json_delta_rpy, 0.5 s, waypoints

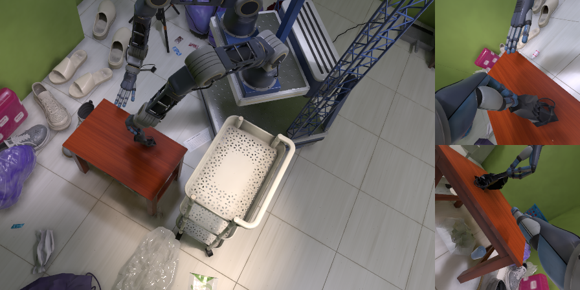R 717 -14 382, 15 23 -96, 53 80 27, 25, tips 46 87 62, 22 121 81, 3 129 86, -15 122 82. L 712 196 466, -15 14 -98, -71 67 21, 0, tips 12 -33 105, 17 -38 104, 6 -41 107, -11 -38 102. Camera 794 878 1842, -25 -35 -90, -95 28 16

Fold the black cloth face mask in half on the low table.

{"right": {"position": {"x": -0.1, "y": 0.1, "z": 0.1}, "rotation": {"roll": 0.1, "pitch": 0.0, "yaw": -0.1}, "grip": 0.30, "thumb": {"thumb_x": 1.0, "thumb_y": 0.4, "thumb_z": -0.5}, "index": {"index_x": 0.0, "index_y": -0.1, "index_z": 0.1}, "middle": {"middle_x": 0.6, "middle_y": -0.9, "middle_z": 1.0}, "ring": {"ring_x": 0.5, "ring_y": -0.6, "ring_z": -0.1}}, "left": {"position": {"x": 22.3, "y": -4.1, "z": 86.6}, "rotation": {"roll": 0.0, "pitch": 0.0, "yaw": -0.5}, "thumb": {"thumb_x": 3.3, "thumb_y": -22.4, "thumb_z": -9.7}, "index": {"index_x": -1.4, "index_y": 9.6, "index_z": -3.8}, "middle": {"middle_x": -1.0, "middle_y": 9.0, "middle_z": -5.0}, "ring": {"ring_x": 0.0, "ring_y": 0.2, "ring_z": -0.1}}}
